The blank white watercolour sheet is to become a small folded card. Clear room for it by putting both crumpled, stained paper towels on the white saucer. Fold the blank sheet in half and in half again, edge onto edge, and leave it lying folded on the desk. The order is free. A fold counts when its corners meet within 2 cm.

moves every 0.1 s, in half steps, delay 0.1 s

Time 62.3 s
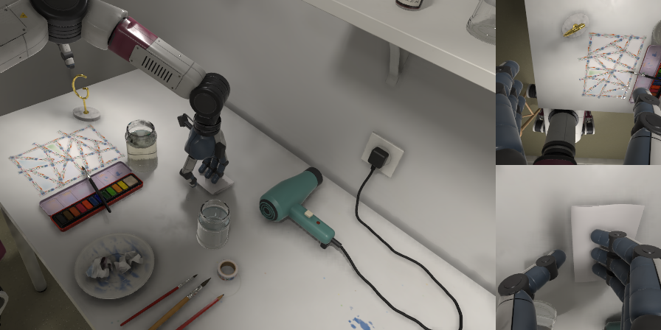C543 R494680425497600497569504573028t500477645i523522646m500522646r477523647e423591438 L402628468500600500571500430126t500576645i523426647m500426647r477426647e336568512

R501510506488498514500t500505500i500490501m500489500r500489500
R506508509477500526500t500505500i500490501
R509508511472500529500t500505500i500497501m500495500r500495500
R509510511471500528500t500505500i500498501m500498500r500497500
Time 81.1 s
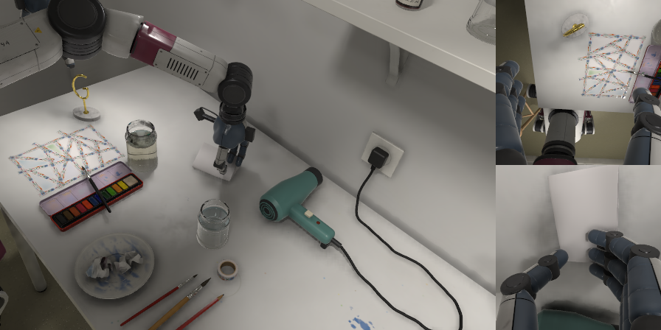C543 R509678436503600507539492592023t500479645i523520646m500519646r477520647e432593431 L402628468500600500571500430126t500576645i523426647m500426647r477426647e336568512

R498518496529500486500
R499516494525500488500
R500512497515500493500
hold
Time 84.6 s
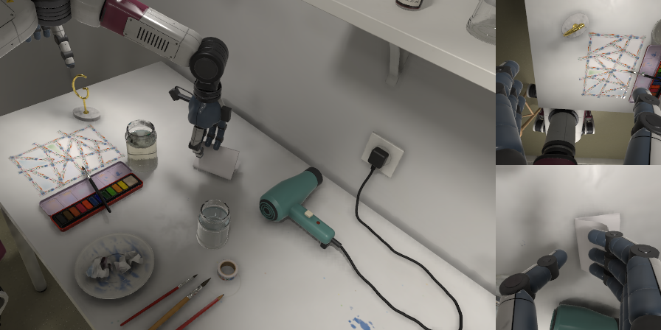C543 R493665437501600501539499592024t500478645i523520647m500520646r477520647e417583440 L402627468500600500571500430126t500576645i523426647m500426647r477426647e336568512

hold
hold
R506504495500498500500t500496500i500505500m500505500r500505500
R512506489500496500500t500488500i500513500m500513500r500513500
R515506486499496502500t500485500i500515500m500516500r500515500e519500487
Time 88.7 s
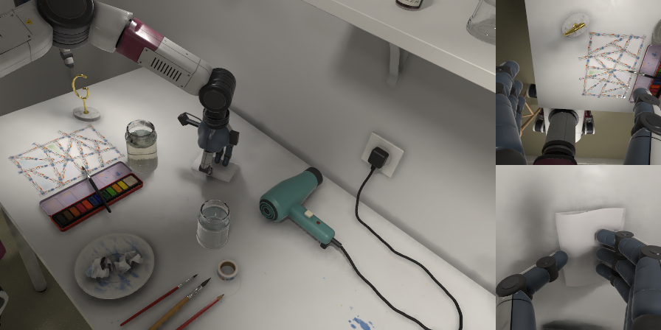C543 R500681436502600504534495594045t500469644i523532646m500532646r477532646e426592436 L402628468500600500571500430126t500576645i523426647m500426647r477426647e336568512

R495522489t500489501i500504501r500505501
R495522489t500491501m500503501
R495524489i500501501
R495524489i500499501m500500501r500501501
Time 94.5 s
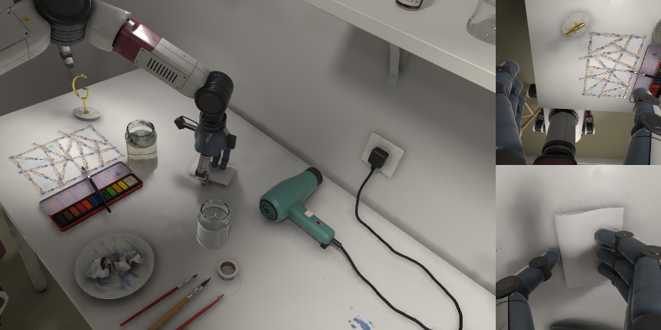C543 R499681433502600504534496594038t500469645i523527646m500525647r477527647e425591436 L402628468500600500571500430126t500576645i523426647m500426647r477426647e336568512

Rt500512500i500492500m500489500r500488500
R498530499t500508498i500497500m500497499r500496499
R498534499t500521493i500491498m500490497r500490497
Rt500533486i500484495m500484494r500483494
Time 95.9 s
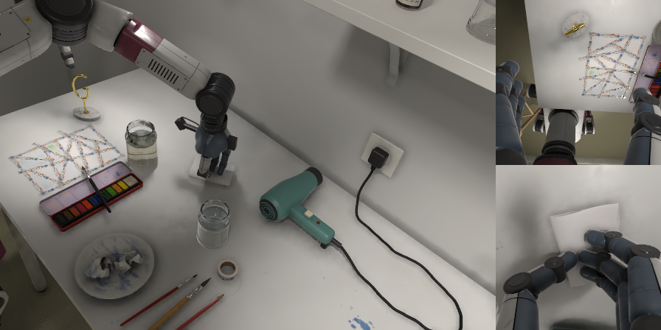C543 R499681433501600504534496594000t500492638i523515644m500507642r477508642e425591437 L402628468500600500571500430126t500576645i523426647m500426647r477426647e336568512

R498484503492502501500t500496504i500497501m500503503r500503503
R498472496493500503500t500494504i500499501
R495464489t500495503m500502502
R494464484497500500500t500486504i500513503m500512502r500511502
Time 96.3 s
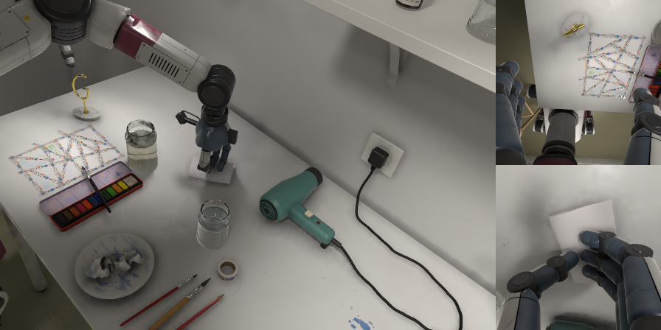C543 R498675432500600500535500594004t500489642i523512645m500511645r477511645e424589437 L402627468500600500571500430126t500576645i523426647m500426647r477426647e336568512

R493468483496500502500
R495480489496500502500i500509501
hold
hold
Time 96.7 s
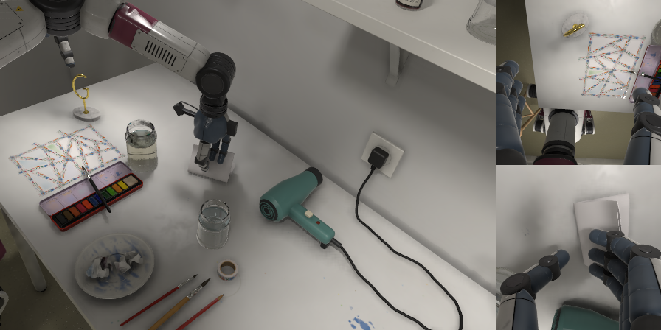C543 R497670430500600498535502594025t500478644i523522647m500521647r477521647e422586437 L402627468500600500571500430126t500576645i523426647m500426647r477426647e336568512

Ri500499500
R501494498497500500500 L500500500
R499480494493500503500
R501474498485500507500
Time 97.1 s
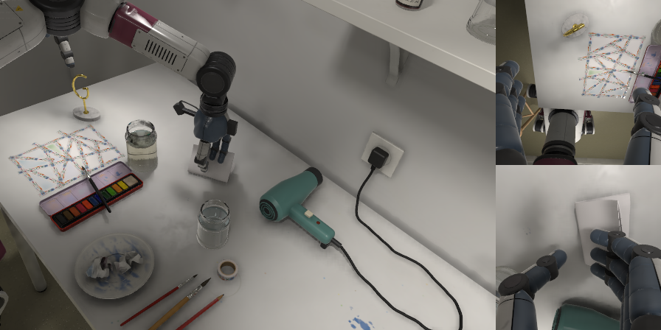C543 R497668429499600496535504594027t500477645i523522647m500522647r477521647e422586437 L402627468500600500571500430126t500576645i523426647m500426647r477426647e336568512

R505476511479500510500
R512482525473500510500
R514490536472500512500
R514498536473500510500
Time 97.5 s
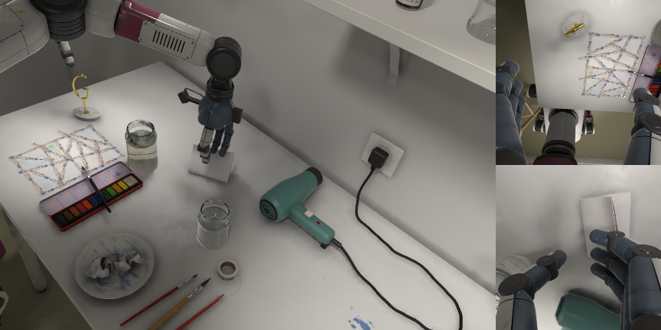C543 R499663434492597478534523591027t500477645i523522647m500522647r477521647e426593436 L402627468500600500571500430126t500576645i523426647m500426647r477426647e336568512

R512502528480500508500
R508502520488500504500
R503500510494500501500
hold
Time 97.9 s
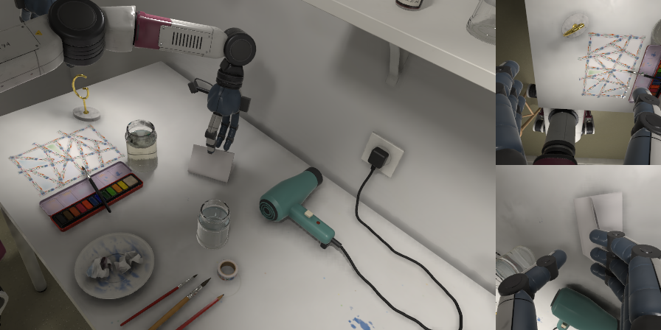C543 R501662438488594468533534588027t500477645i523522647m500522647r477521647e432599433 L402627468500600500571500430126t500576645i523426647m500426647r477426647e336568512

hold
hold
R502508514499494502500
R502514528498488503500
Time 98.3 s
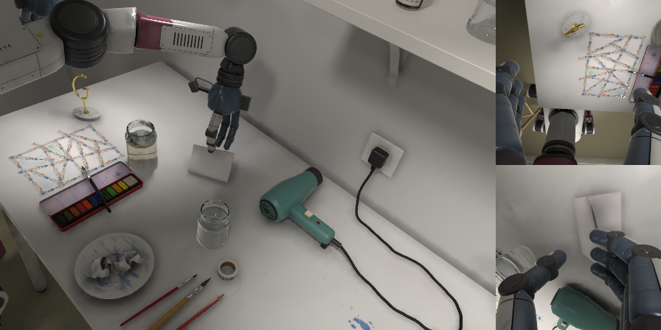C543 R501663440489594467530535589027t500477645i523522647m500522647r477521647e432600432 L402627468500600500571500430126t500576645i523426647m500426647r477426647e336568512

R504524529493488503500
R503530519490492503500
R499534504488496504500
R496534492487498505500e541556448
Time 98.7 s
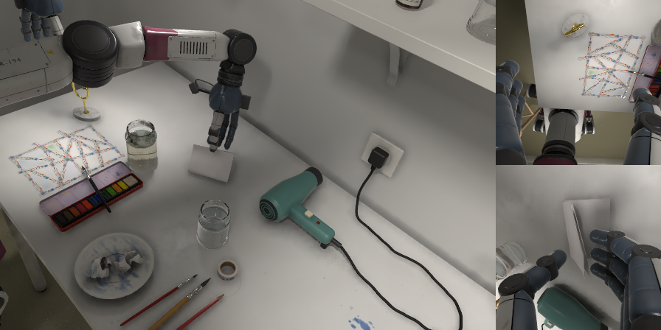C543 R501668443489591460525541588027t500477645i523522647m500522647r477521647e439610426 L402627468500600500571500430126t500576645i523426647m500426647r477426647e336568512

R497522490e530540460
Re513516482
R498500499500500500500
hold
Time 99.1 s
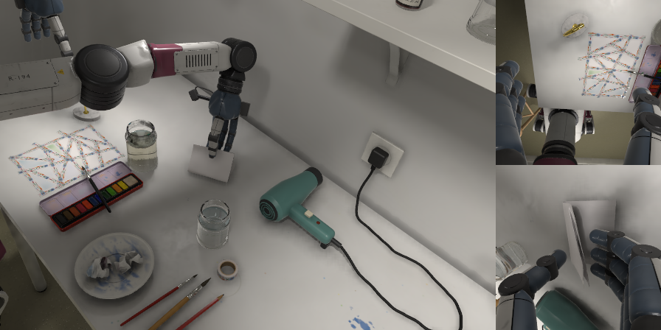C543 R501671442488589457524545586027t500477645i523522647m500522647r477521647e443615422 L402627468500600500571500430126t500576645i523426647m500426647r477426647e336568512

hold
hold
hold
hold
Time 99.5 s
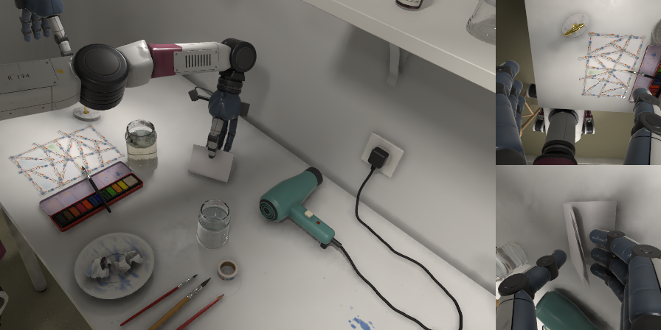C543 R501671441488589457524545586027t500477645i523522647m500522647r477521647e442615422 L402627468500600500571500430126t500576645i523426647m500426647r477426647e336568512

R500510497503500500500
R497518490507500497500
R494520484508500496500
R494518484
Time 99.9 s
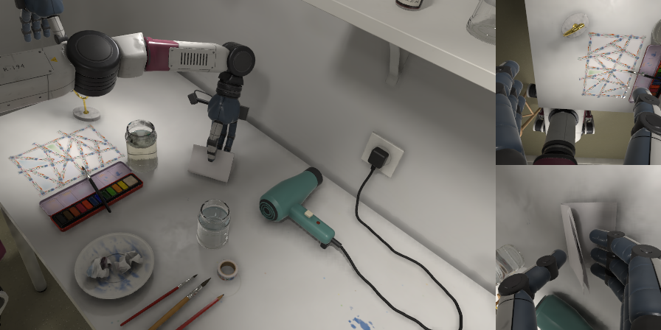C543 R500674440488591460525541588027t500477645i523522647m500522647r477521647e435610431 L402627468500600500571500430126t500576645i523426647m500426647r477426647e336568512

R497520483
R498520486
R495514489
R497508493
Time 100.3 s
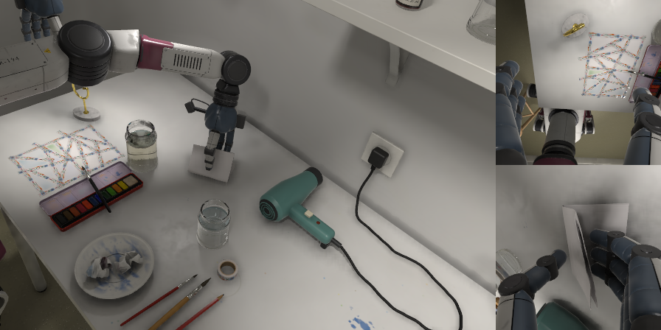C543 R499678437489591461525541588027t500477645i523522647m500522647r477521647e432610434 L402627468500600500571500430126t500576645i523426647m500426647r477426647e336568512

hold
hold
hold
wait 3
R500498500
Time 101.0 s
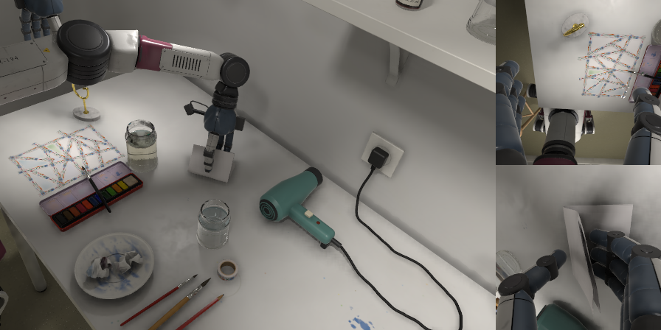C543 R499678437489591461525541588027t500477645i523522647m500522647r477521647e432610434 L402627468500600500571500430126t500576645i523426647m500426647r477426647e336568512

hold
hold
hold
R502504501t500504500i500495500m500495500r500495500
R502506501
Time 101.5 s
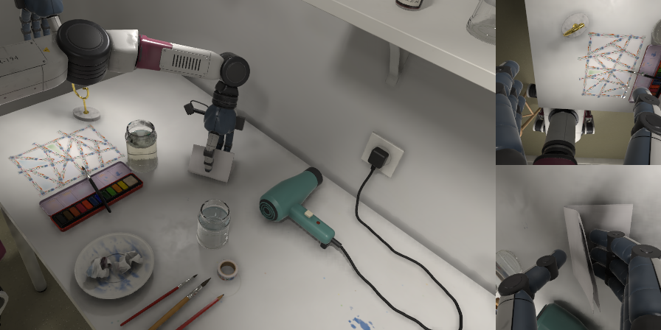C543 R499678437489591461525541588027t500477645i523522647m500522647r477521647e432610434 L402627468500600500571500430126t500576645i523426647m500426647r477426647e336568512

Rt500504500i500495500m500495500r500495500
R500502500t500504500i500495500m500495500r500495500
R498502499t500504500i500495500m500495500r500495500
R498504499t500504500i500495500m500495500r500495500
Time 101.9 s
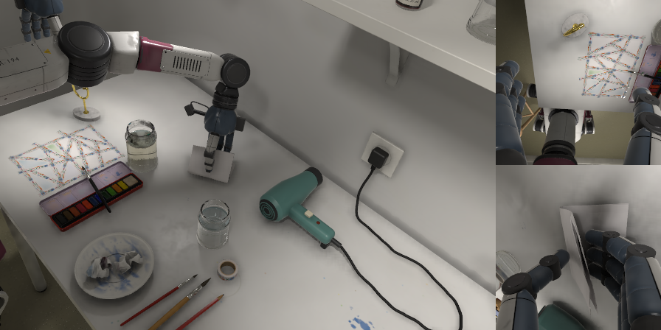C543 R499679437489591461525541588015t500482645i523515647m500515647r477515647e432610434 L402627468500600500571500430126t500576645i523426647m500426647r477426647e336568512

Rt500504500i500495500m500495500r500495500
R500502497t500504500i500495500m500495500r500495500
Rt500504500i500495500m500494500r500495500
Rt500504500i500495500m500494500r500494500
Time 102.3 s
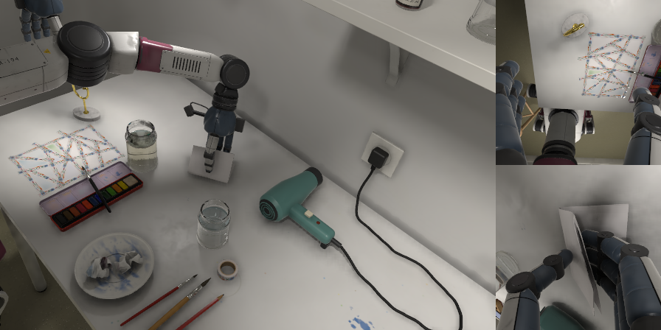C543 R499679436489591461525541588007t500486645i523510647m500510647r477510647e432610434 L402627468500600500571500430126t500576645i523426647m500426647r477426647e336568512

Rt500504500i500495500m500494500r500494500
Rt500504501i500495500m500494500r500494500
Rt500505500i500495500m500494499r500494499
Rt500506500i500495500m500494499
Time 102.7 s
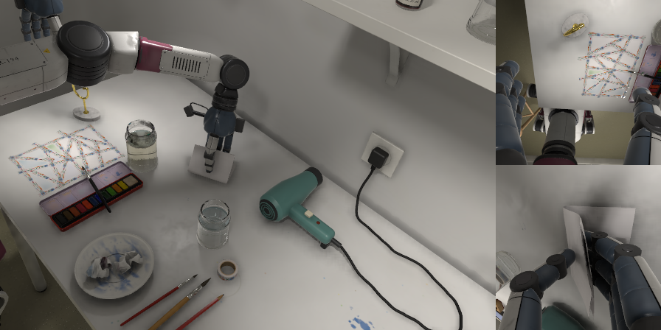C543 R499679436489591461525541588000t500488646i523504647m500506648r477505648e432610434 L402627468500600500571500430126t500576645i523426647m500426647r477426647e336568512

Rt500509496i500495498m500493497r500494497
Rt500516492i500492496m500488495r500490496
Rt500522488i500489494m500485493r500487494
hold
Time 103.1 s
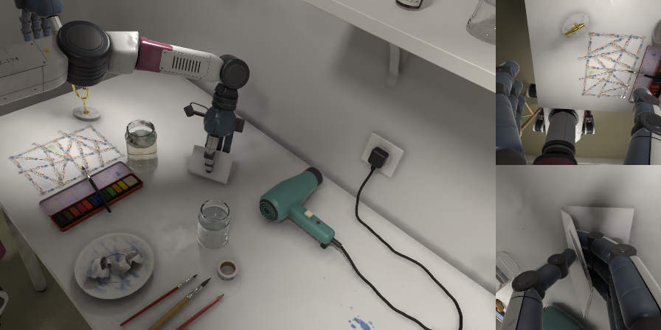C543 R499679436489591461525541588000t500489646i523501646m500506648r477501647e432610434 L402627468500600500571500430126t500576645i523426647m500426647r477426647e336568512

hold
hold
R500494497521500495500e480456515
R499488492538500490500
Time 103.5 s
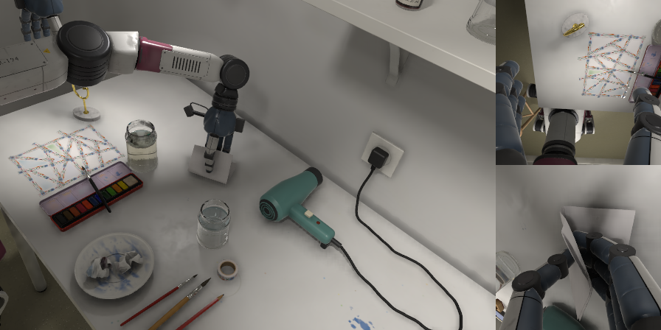C543 R500679436490593465525536590000t500489646i523500646m500506648r477501647e430607435 L403628468500600500571500430126t500576645i523426647m500426647r477426647e336568512

R495486487546500486500
R496494485546500486500
R496496485548500487500
R495498482548500487500
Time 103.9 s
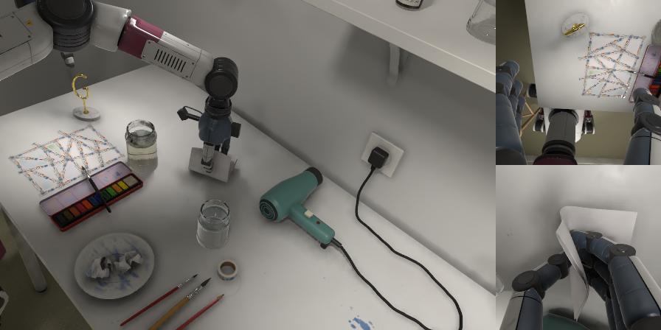C543 R499677434499600499527501596000t500489646i523500646m500506648r477500647e425591437 L402628468500600500571500430126t500576645i523426647m500426647r477426647e336568512

R495504482540500489500
R495510482527500492500
R496518485508500499500
R498524486490500503500
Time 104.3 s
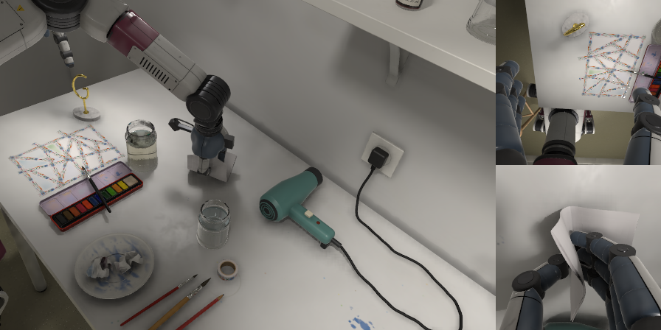C543 R498677431506598519526480594000t500490645i523500646m500506648r477500646e426582433 L402627468500600500572500430126t500576645i523426647m500426647r477426647e336568512

R498528489471500509500
R500530490456500513500
R501526496451500514500
R500520497450500516500
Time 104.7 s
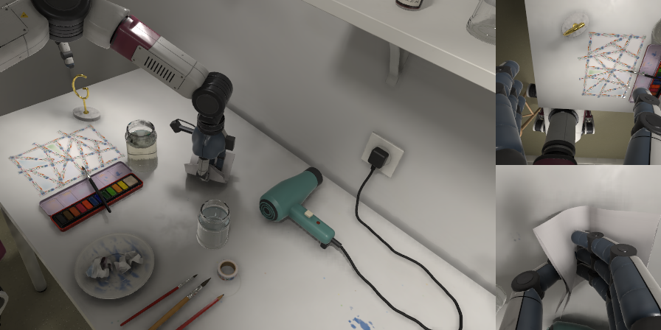C543 R497679429499600495527506596000t500489645i523502646m500505648r477502647e424592437 L402628468500600500571500430126t500576645i523426647m500426647r477426647e336568512

R499518492448500515500
R498520489447500517500
R495522489447502517500
R497524490448502515500
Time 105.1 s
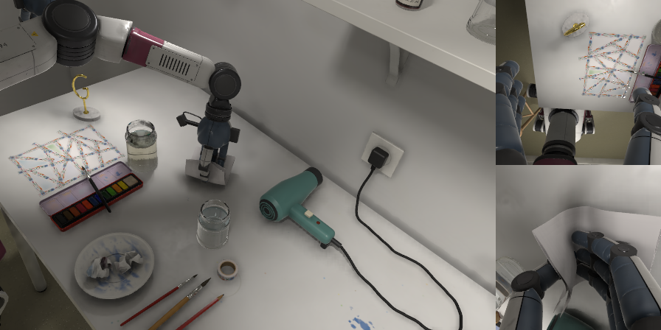C543 R497679427489591461524541588000t500488645i523502646m500504648r477501646e428606437 L402627468500600500571500430126t500576645i523426647m500426647r477426647e336568512

R497524490454500514500
R498522489462500512500
R498520489475500507500
R497518490
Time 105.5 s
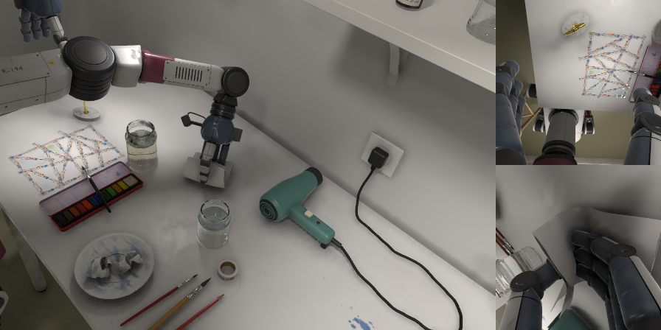C543 R497680426484578439520563575000t500487646i523501646m500503647r477499646e435618429 L402627468500600500571500430126t500576645i523426647m500426647r477426647e336568512

hold
hold
hold
R499508494504502501500t500519491i500495497m500491496r500495497
R499498494511502498500t500503496i500510500m500507499r500511500
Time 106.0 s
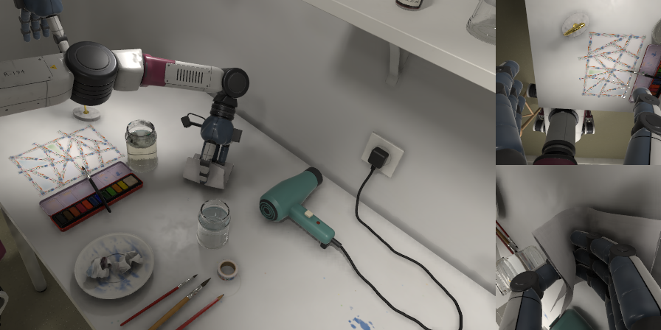C543 R496680426483578439520563575000t500487646i523501646m500503647r477499646e435618430 L402627468500600500571500430126t500576645i523426647m500426647r477426647e336568512

R497494493513500495500t500484499i500527501m500524500r500523501
R499494494513500495500t500477500i500531501m500530500r500527501
R500496497515500496500t500476501i500530500m500529500r500525501
R500492497515500496500t500486500i500515499m500516499r500518500
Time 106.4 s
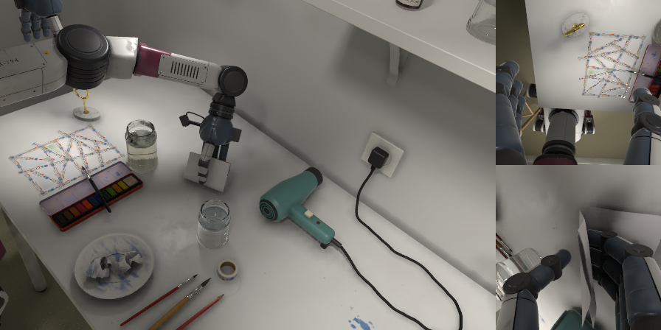C543 R497678425485585450523552582039t500470645i523528647m500528647r477524647e430610436 L403627468500600500571500430126t500576645i523426647m500426647r477426647e336568512

R497494498513500495500i500509500m500510500r500510500
R500498497513500495500m500506500e489468509
R498500499515500496500i500500501
R498500499515500496500i500498500
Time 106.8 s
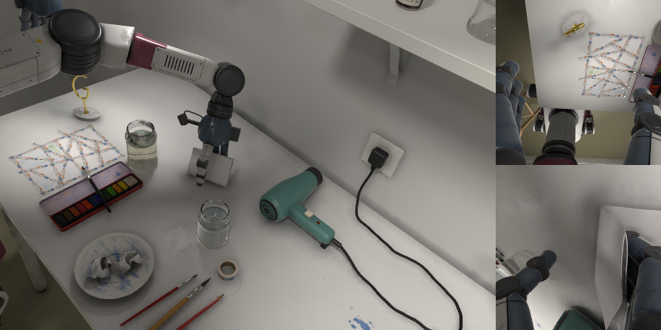C543 R496677425488590458524543587054t500464645i523536647m500536646r477534647e427604438 L402627468500600500571500430126t500576645i523426647m500426647r477426647e336568512

R500500497515500496500m500501500
R500500497515500496500m500498500
R500500497515500496500m500497500
R498500499516500494500m500497500
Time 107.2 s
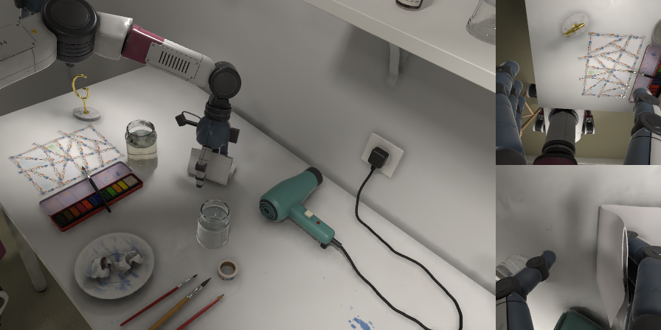C543 R496677424491595470525531592055t500464645i523534647m500536646r477534647e425599439 L402627468500600500571500430126t500576645i523426647m500426647r477426647e336568512

R500500497516500494500
R500500497515500496500m500498500
hold
R500502500503500500500
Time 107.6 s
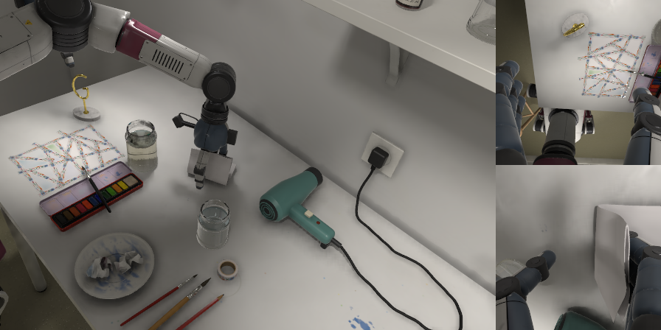C543 R496677424494598480526521594053t500464645i523534647m500534646r477534647e424594438 L402627468500600500571500430126t500576645i523426647m500426647r477426647e336568512

hold
hold
R502504511
R506506523
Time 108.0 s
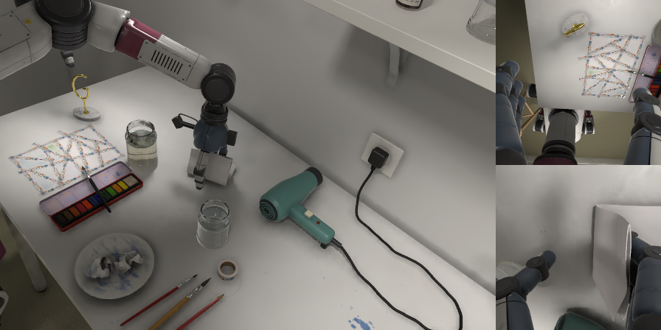C543 R496677425495598480526521594052t500464645i523534647m500534646r477534647e424595439 L402627468500600500571500430126t500576645i523426647m500426647r477426647e336568512

R509504533503500500500
R510498538508502499500
R510484538514500498500
R509470536518500495500
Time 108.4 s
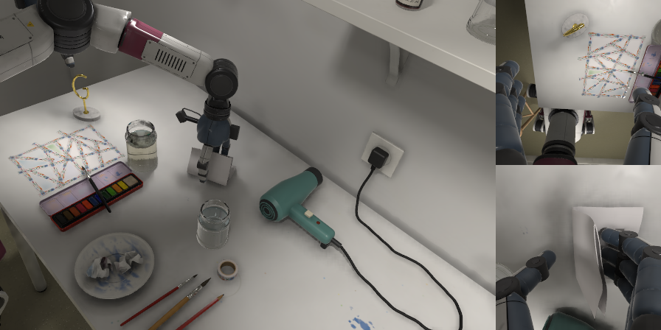C543 R498675434496599487526514595052t500464645i523534647m500534646r477534647e425595438 L402627468500600500571500430126t500576645i523426647m500426647r477426647e336568512

R502456526519500494500
R495452514518500495500
R492450501515500496500
R489454492511500498500
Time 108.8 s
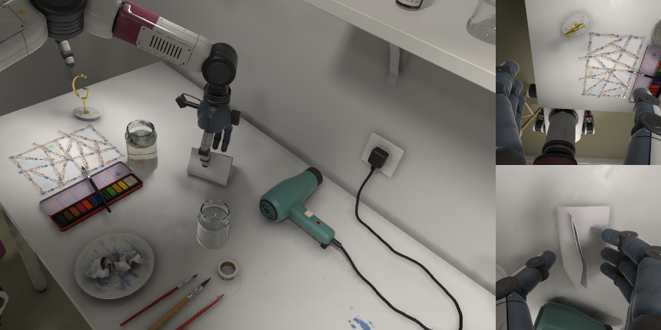C543 R498666436499600498527502596052t500464645i523534647m500534646r477534647e422586438 L402627468500600500571500430126t500576645i523426647m500426647r477426647e336568512

R487470481506500499500
R486488475
R490498483
hold
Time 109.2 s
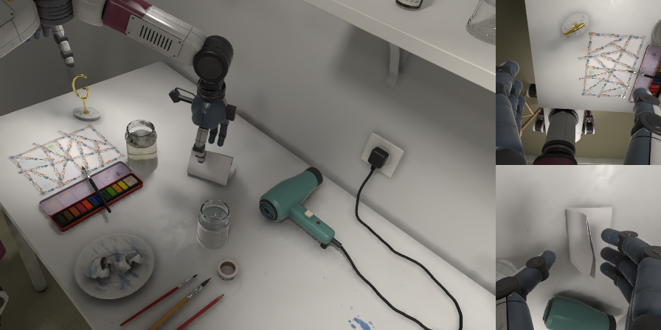C543 R495662433500600500527500596052t500464645i523534647m500534646r477534647e419581438 L402627468500600500571500430126t500576645i523426647m500426647r477426647e336568512

hold
hold
R499504492500502500500t500504500i500496500m500496500r500496500
R496506485500504500500t500512500i500488500m500488500r500488500
R493508483500506500500i500488500r500488500
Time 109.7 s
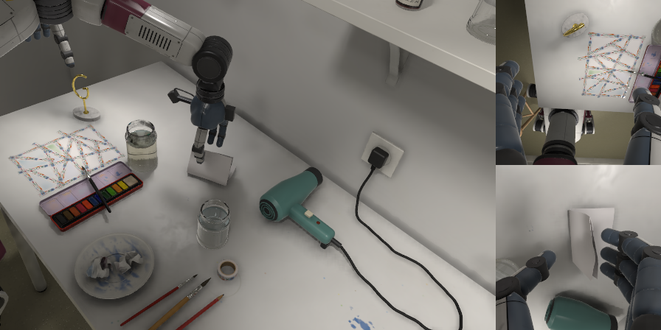C543 R495663432500600500528500596049t500465645i523533647m500532646r477532647e419581438 L402627468500600500571500430126t500576645i523426647m500426647r477426647e336568512

R493508483498506499500t500503500i500498500m500499500r500498500e498494499
R495514489t500513496i500493498m500494498r500493498
R498518496500502500500t500502500i500499500m500499500r500498500
R500524503t500514496i500492498m500492499r500491498
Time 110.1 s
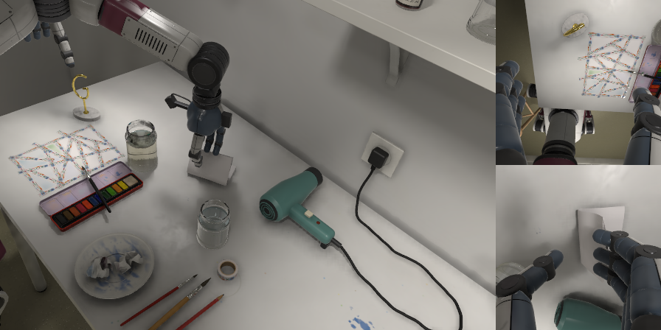C543 R494665429500600500531500595030t500476644i523523646m500524646r477523646e419581438 L402627468500600500571500430126t500576645i523426647m500426647r477426647e336568512

R503526510t500500502i500499501m500500501r500499501
R506530519t500505499i500497500m500498500r500497500
R509532526t500496502i500501501m500501501r500502501
R508536523503500500500
